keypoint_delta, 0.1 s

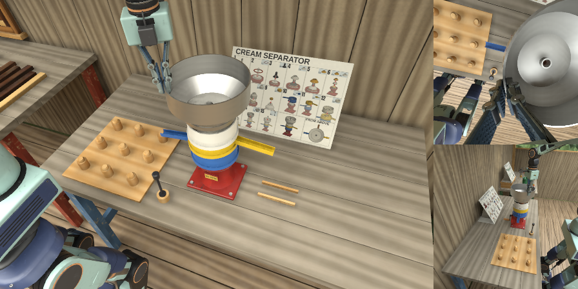R -158 425 602, 2 100 -1, 99 -2 12, 4. Base. Camera 815, -5 73 68, 100 7 0

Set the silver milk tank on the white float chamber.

R497506498512500502503499501 B500500500
